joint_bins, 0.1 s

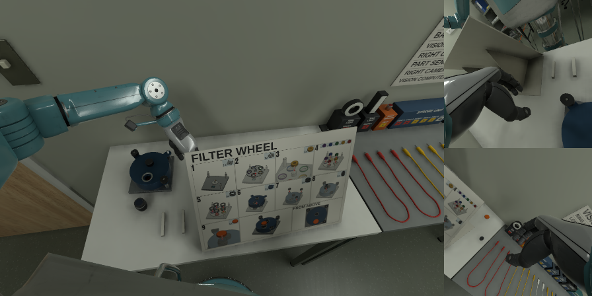R joints 40 57 5 99 71 -98 -11, 467 -437 344, 0 0 -100, 92 39 0, 34, tips 15 22 125, 24 72 125, 6 71 125. L joints 72 41 -85 79 113 -73 -88, 440 179 111, 0 0 -100, 47 88 0, 41, tips 15 -19 124, 23 -75 126, 6 -75 125. Torso joints 372. Base. Head 10 52. Camera 120 15 621, 60 11 -79, 18 -98 0

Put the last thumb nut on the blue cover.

128 128 128 127 128 128 128 92 128 128 128 128 128 128 128 128 128 128 128 128 127 128 128 128 109 128 128 128 128 128 128 128 128 128 128 136 118 119 128 128
